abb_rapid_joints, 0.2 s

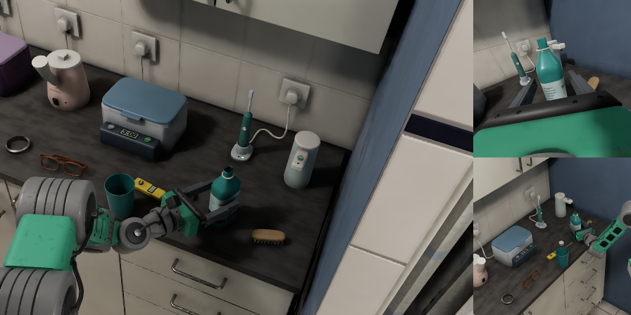R joints -66 26 52 79 64 -31 -124, 534 402 106, 95 26 -13, 27 -96 0, 76. Torso joints 548. Camera 144 -296 1026, 36 61 -70, 91 -41 11
MoveAbsJ [-65.9,25.6,51.6,78.8,63.6,-31.5,-124.4], vmax, fine, tool0;
g_MoveTo 76.4;
Set_torso [547.9];

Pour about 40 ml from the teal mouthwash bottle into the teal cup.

MoveAbsJ [-63.4,27.9,49.8,76.5,60.8,-32.8,-127.5], vmax, fine, tool0;
g_MoveTo 68.3;
